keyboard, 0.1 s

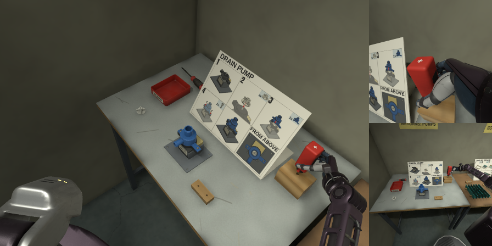R 390 728 462, -50 57 65, 79 0 61, 69, tips 12 -2 104, 18 80 105, 3 80 105, -10 81 102, -24 82 89. Base. Camera 891, 0 77 64, 100 0 0

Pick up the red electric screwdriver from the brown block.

> x1
